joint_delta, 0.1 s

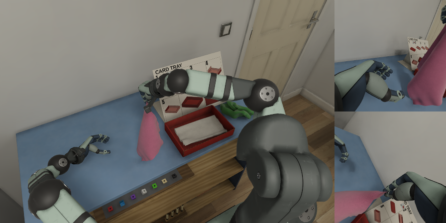R joints 134 12 71 79 65 -2 -38, 599 -34 338, 20 -9 -98, 95 27 17, 0, tips 9 40 104, 18 41 105, 4 59 105, -11 46 102. L joints 111 23 -2 65 -65 -14 21, 613 155 159, -17 -85 -50, -98 22 -4, 52, tips 12 -7 104, 17 -72 105, 3 -72 105, -11 -72 102. Torso joints 768. Base. Camera 8 190 911, 63 -33 -71, -46 -89 0

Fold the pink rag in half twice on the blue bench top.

Rt504508497i500494498r500500500 L500500500500500500500501t500500500i500501500m500500500r500501500 B500500500
